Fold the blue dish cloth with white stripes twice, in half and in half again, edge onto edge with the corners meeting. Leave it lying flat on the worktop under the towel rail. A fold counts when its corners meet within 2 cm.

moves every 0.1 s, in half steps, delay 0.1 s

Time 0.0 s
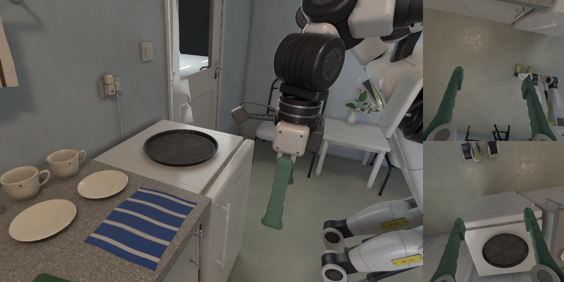C526 R573560465500600500461500408124e616480524 L537576342500600500539500592124e602482310

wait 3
L499502498502500499500
L499502496503500501500
L500504494504500500500
L499504492504500500500
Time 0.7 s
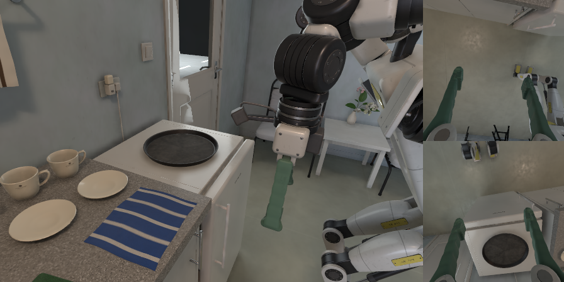C526 R573560465500600500461500408124e616480524 L537577342500600502539498592124e602484309

L499506492507500502500
L499508492507500502500
L498510490507500502500
L496510491509500501500
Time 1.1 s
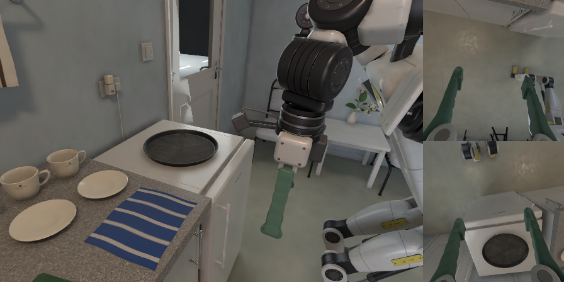C526 R573560465500600500461500408124e616480524 L536579340499600507539494592124e604487305

L496514491512500502500
L496516491512500502500
L496516491512502502500e507536474
L497518493512502502500e506540472
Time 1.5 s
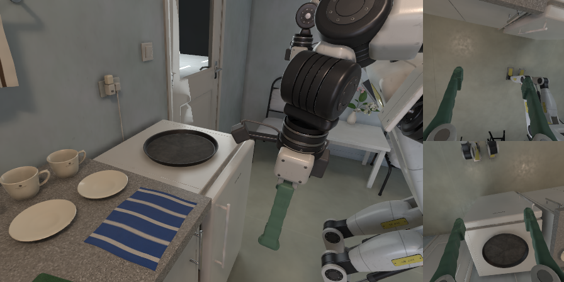C526 R573560465500600500461500408124e616480524 L536582338498599517540486591124e606494299

L496522495513504501500e504542473
L495524498514504503500e503542475
L494528500514504503500e503546475
L492530501516506502500e499548477
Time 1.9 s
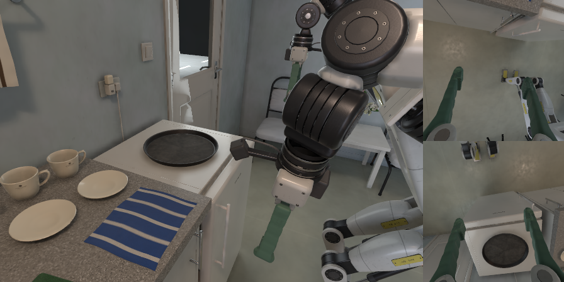C526 R573560465500600500461500408124e616480524 L534587337497596527543477587124e607504293

L491530506516506502500e496550480
L489532511514508503500e495552481
L488534513515508505500e491556482
L488534518517510504500e490554485
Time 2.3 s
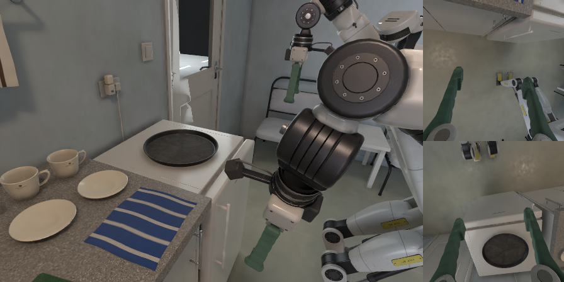C526 R573560465500600500461500408124e616480524 L532595340497591541549466580124e606516289

L485534523517512504500e483552490
L485534527515512505500e481556490
L483534533515512505500e476554494
L482534537515514505500e473554498
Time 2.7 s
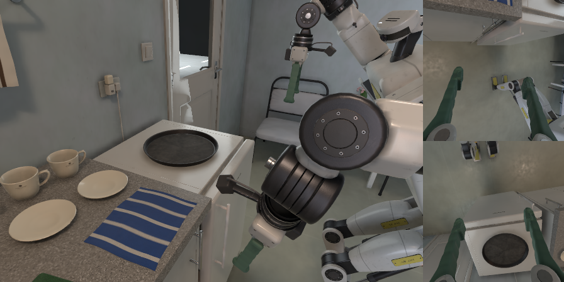C526 R573560465500600500461500408124e616480524 L529602345498586551557459571124e602528287

L482534542515516505500e465550505
L479530545513518506500e464544506
L479528549512518508500e464546508
L479526551512520508500e461544509
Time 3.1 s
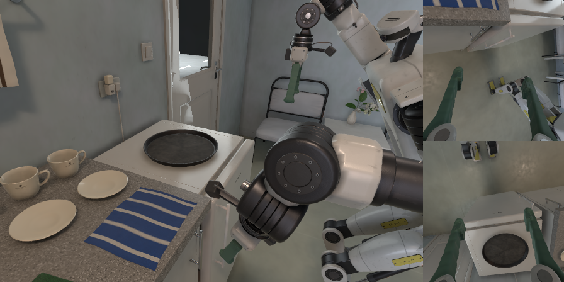C526 R573560465500600500461500408124e616480524 L524609355502580560568455558124e594539288

L478522552510520509500
L478520554507520508500
L477516556508522510500
L478514558506522510500e454522525
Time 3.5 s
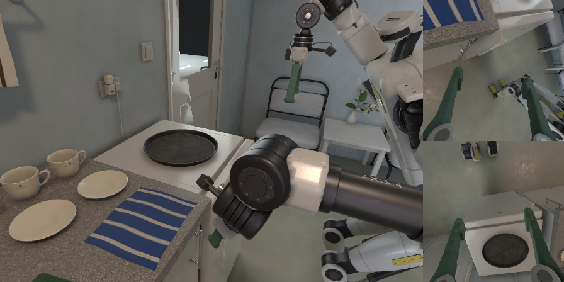C526 R573560465500600500461500408124e616480524 L519613367507576565579456542124e583546293

L477510556504522511500e455514527
L476506555504522511500e453506529
L475504555503524514500e450502532
L473500556501524514500e452496536
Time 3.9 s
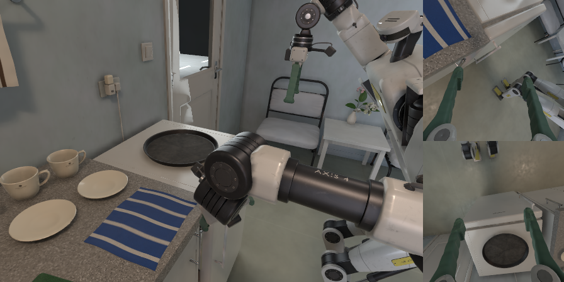C526 R573560465500600500461500408124e616480524 L514615379512575565589462527124e573548299

L477500550499522513500e456492535
L478498543499522513500e458488534
L479494539497522514500e460486535
L477492535495522515500e458478536
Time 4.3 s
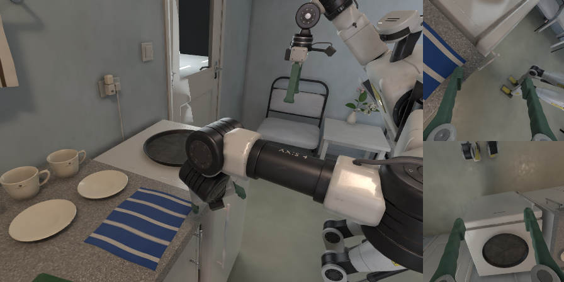C526 R573560465500600500461500408124e616480524 L509615389516577562595472511124e563546307

L478494530494520513500e463476536
L480492525494520513500e468474534
L482492520493518514500e473470530
L480492514490518513500e473468534
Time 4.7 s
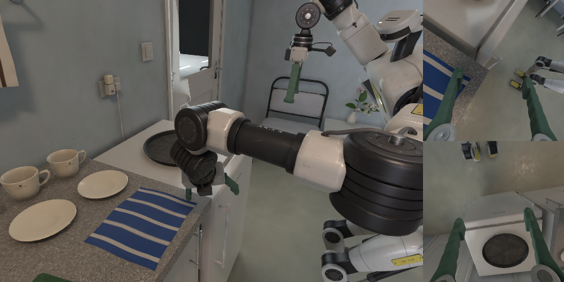C526 R573560465500600500461500408124e615479524 L505613395517581556598482496124e556540315

L480494510490518513500e476468531
L483492505489516511500e481464527
L481486501489516511500e482462531
L483490496489516511500e486464529
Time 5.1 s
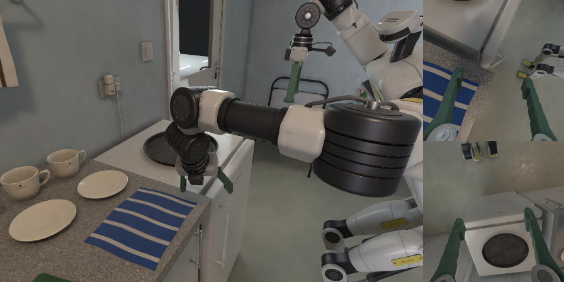C526 R573560465500600500461500408124e616480524 L501611396517587547598490484124e551532322

L483490494489514511500e490466523
L483490490488512509500e491472521
L485488489488510509500e494470522
L485488489490510508500e497468519
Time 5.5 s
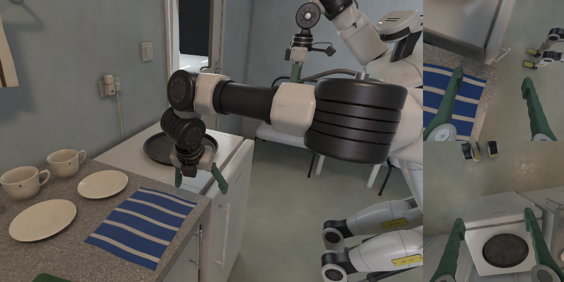C526 R573560465500600500461500408124e616480524 L496608394514592538597496474124e549525327

L485488489490510508500e497470519
L486488486491508506500e498474516
L489488487491506506500
L489490489493504505500
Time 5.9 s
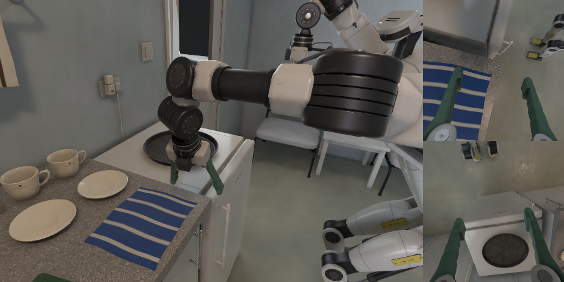C526 R573560465500600500461500408124e616480524 L494606391512594532595498469124e548519331

L490490491495504504500
L493494492495504504500
L495496493e500488506
L499496496496502501500e501484508
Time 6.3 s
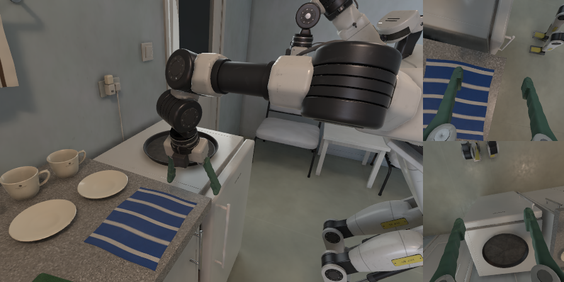C526 R573560465500600500461500408124e616480524 L492604390510595529594500467124e548517333

L499496498e500494504
L500500500
hold
hold
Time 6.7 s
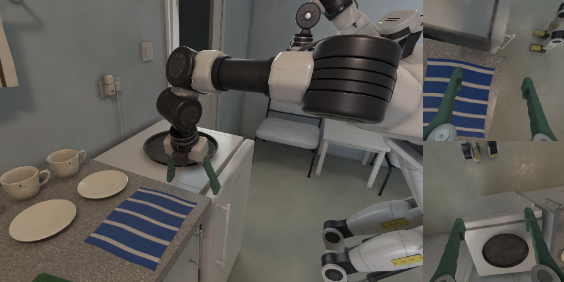C526 R573560465500600500461500408124e616480524 L492604389510596528594500466124e548516333

hold
L499516503500500500460
L498534505500500500460
L495552504500500500460
L493560505502498499460
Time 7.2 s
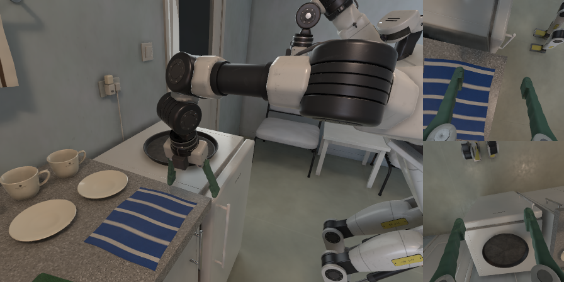C526 R573560465500600500461500408124e616480524 L491611390510596527594500466102e547520334

L495552504502498499460e490538497
L498538501500500500460
L500530500501500502460
L500524500501500502460
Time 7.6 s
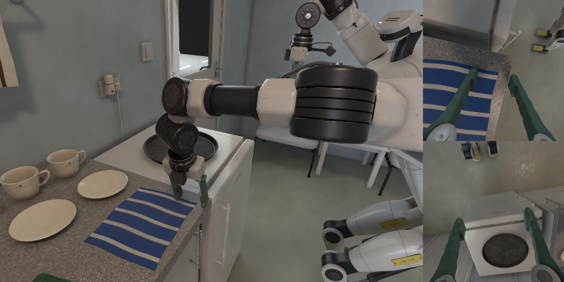C526 R573560465500600500461500408124e616480524 L491621391510595528594500467045e545526334

L500516500500500500470
L500510500
L500506500
L502506499
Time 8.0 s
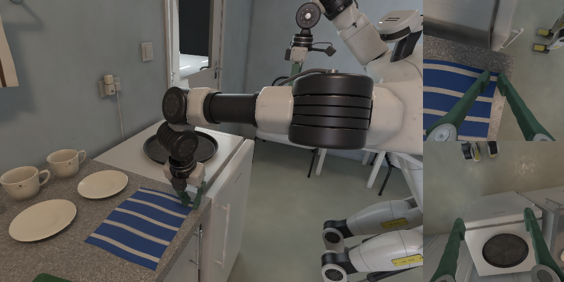C526 R573560465500600500461500408124e616480524 L491623391510595528594500467015e545527334

hold
hold
L500506500500500500495
L498506501
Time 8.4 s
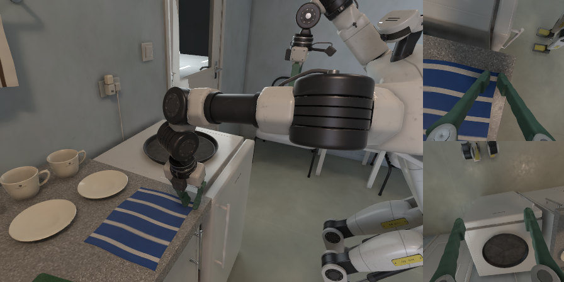C526 R573560465500600500461500408124e616480524 L491623391509595528594500467015e545527333

L496506501
L496506501499500498495
L496506501
L496506501
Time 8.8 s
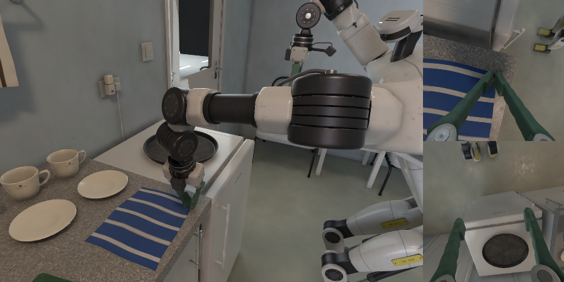C526 R573560465500600500461500408124e616480524 L490623391510596528594500467002e544527335

hold
L496506500
hold
L496506501
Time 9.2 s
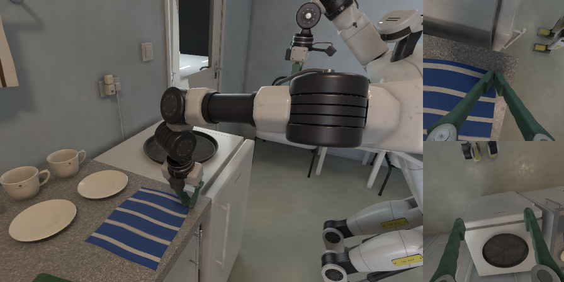C526 R573560465500600500461500408124e616480524 L489623391510595528594500467002e544528335

hold
hold
hold
L497490499
L494478496
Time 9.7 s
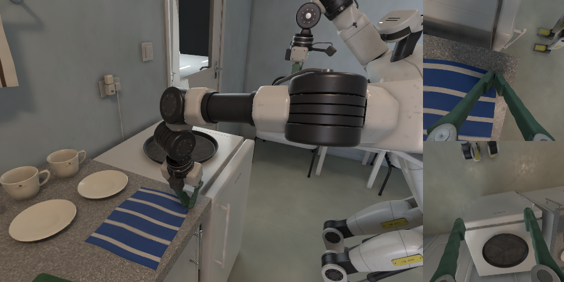C526 R573560465500600500461500408124e616480524 L489623391510596528594500467002e544527336

L485470495
L480474493
L485484495
hold
